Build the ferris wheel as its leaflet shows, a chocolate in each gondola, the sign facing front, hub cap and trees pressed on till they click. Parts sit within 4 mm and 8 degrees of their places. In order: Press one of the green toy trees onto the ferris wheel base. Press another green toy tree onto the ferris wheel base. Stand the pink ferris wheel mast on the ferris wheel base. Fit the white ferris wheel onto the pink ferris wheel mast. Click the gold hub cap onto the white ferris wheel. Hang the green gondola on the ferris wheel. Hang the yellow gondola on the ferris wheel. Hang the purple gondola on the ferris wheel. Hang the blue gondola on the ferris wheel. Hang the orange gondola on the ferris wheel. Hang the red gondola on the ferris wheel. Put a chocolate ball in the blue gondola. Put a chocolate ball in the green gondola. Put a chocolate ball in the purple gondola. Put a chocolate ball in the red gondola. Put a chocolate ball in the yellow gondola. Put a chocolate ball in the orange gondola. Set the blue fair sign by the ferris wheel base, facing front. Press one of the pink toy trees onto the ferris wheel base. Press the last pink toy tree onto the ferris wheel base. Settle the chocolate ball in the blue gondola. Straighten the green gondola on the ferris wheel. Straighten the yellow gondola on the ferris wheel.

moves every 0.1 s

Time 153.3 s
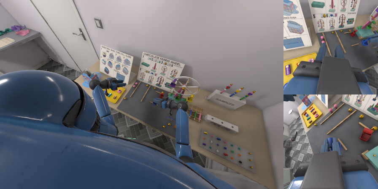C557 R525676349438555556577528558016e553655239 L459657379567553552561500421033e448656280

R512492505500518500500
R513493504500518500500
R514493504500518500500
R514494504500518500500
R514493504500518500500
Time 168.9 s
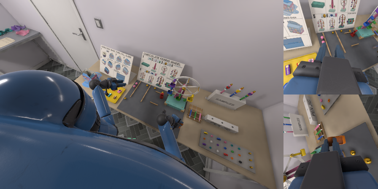C557 R571685303574566510451565442016e551657221 L459657379567553552561500421033e448656280

hold
R504492506500493500500
R507485511500485500500
R507483512500482500500
R506483512500481500500
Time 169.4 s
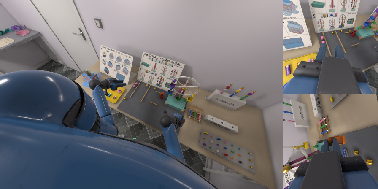C557 R574679308570566526465564432016e552657217 L459657379567553552561500421033e448656280

R506484512500481500500
R507484513501482499500
R507484513501482499500
R507484513500482500500
R507483513500482500500
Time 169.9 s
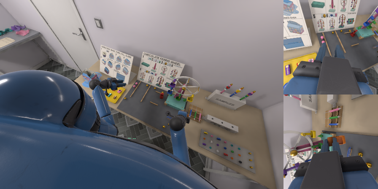C557 R578670315557566549491564424016e552656211 L459657379567553552561500421033e448656280

R507482513501482500500
R507482512501481500500
R506483511500481500500
R506483511500482499500
R505483512500482499500
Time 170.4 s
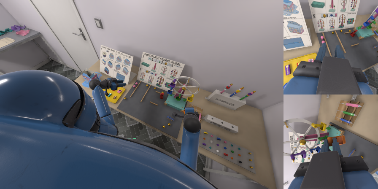C557 R581660322536566566518565426016e550656211 L459657379567553552561500421033e448656280

R505484512500482500500
R505485511500482500500
R504484510500482500500
R504483510500482500500
R505484509500482500500
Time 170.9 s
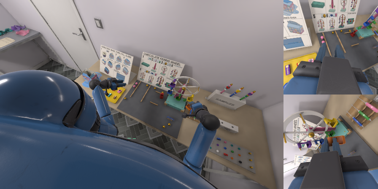C557 R584651328511565575543565437016e551657221 L459657379567553552561500421033e448656280

R506485509500481500500
R505484509500481500500
R505483509500482500500
R506483510500482500500
R507483511500483500500
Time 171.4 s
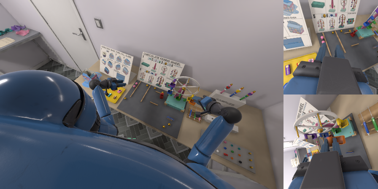C557 R587642333484565574562565456016e561655237 L459657379567553552561500421033e448656280

R509487516499487500500
R510491520499491500500
R506495514
hold
R499499500
